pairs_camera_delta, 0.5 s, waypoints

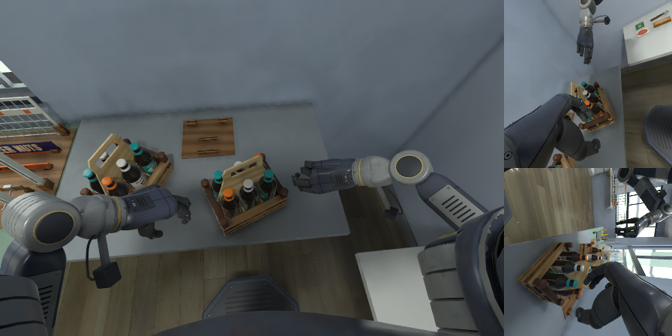R 151 18 651, -27 -18 95, -92 34 -20, 44, tips 15 17 124, 23 77 125, 6 76 125, -10 41 66, -22 39 59. L -176 123 532, 0 50 87, -79 53 -31, 42, tips 15 -18 124, 24 -75 125, 6 -75 125, -10 -41 66, -21 -40 60. Base. Head -6 60. Camera 855, 0 -50 -87

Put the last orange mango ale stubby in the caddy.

R: position x=+24 y=-4 z=+4 rotation rx=-0.1 ry=+0.2 rz=+0.0 grip=+1 thumb thumb_x=+0 thumb_y=+0 thumb_z=+0 index index_x=+0 index_y=+0 index_z=+0 middle middle_x=+0 middle_y=+0 middle_z=+0 little little_x=+0 little_y=+0 little_z=+0 | L: position x=+0 y=+0 z=+0 rotation rx=-0.1 ry=+0.3 rz=-0.2 grip=+1 thumb thumb_x=+0 thumb_y=+0 thumb_z=+0 index index_x=+0 index_y=+0 index_z=+0 middle middle_x=+0 middle_y=+0 middle_z=+0 ring ring_x=+0 ring_y=+0 ring_z=-1 little little_x=+0 little_y=+0 little_z=+0 | base forward=+0 left=+0 turn_left=+0.0 | head pan=-0.1 tilt=+0.0
